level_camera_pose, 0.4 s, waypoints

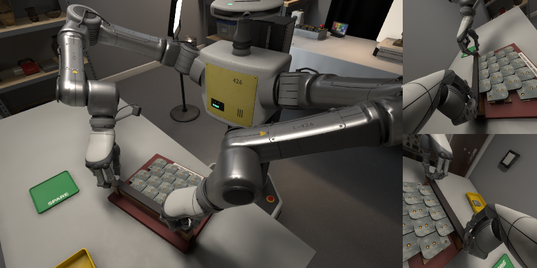R -266 507 426, 0 100 0, -8 0 -100, 17, tips 16 35 134, 26 67 136, 7 68 135, -11 45 62. L -54 507 283, 0 100 1, 99 0 -16, 18, tips 16 -33 134, 26 -67 136, 7 -67 135, -11 -44 63. Base. Camera 589, -2 64 77, 100 4 0
R433627356500600500492500400017t500500500i500500500m500500500r500500500 L486627321500600501599500484018t500500500i500500500m500500500r500500500 B500500500

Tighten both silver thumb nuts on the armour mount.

R433627356499600500450499413002t500514496i498492498m499494498r500502499 L487627321500600501599500484003t501490497i499507498m500504499r500499499
